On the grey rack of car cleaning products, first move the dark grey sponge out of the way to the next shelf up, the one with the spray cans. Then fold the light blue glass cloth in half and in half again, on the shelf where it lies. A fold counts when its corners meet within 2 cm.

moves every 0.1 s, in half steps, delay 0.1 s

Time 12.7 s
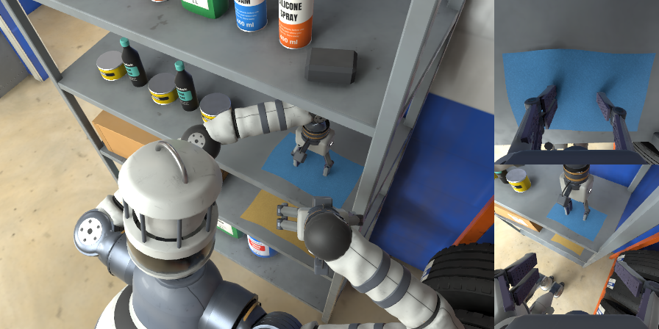C555 R521690346505582557600500492120e564679281 L525731406501600502583500444068e459683390

hold
hold
L497506501499500502490
L497506503500500500490
L497506503500500500490
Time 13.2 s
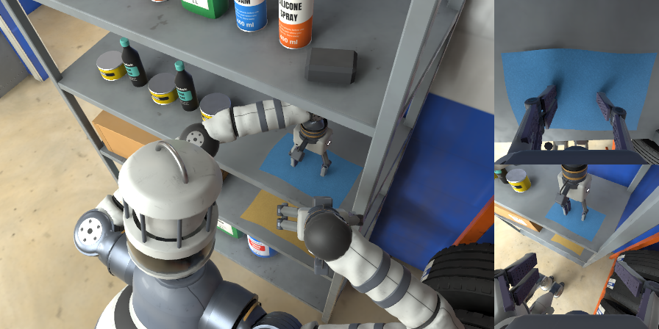C555 R521690346505582557600500492120e564679281 L524731405500600500583500443068e459683391

L497506503
L497504503
L497506501499500502490
L497506501499500502490
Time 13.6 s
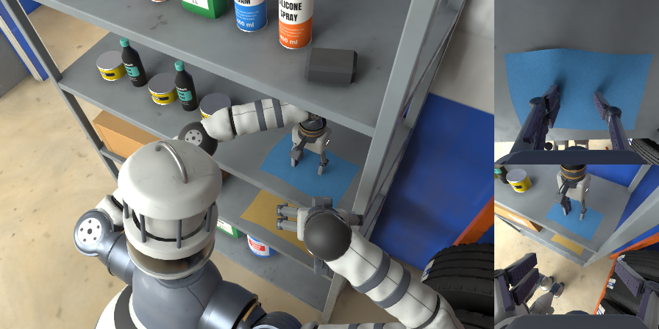C555 R520690346505582557600500492120e564679281 L523730406500600500583500443059e458683391

L497508501500500500490
L497508503500500500490
L497510503500500500490
L497510503499500502490
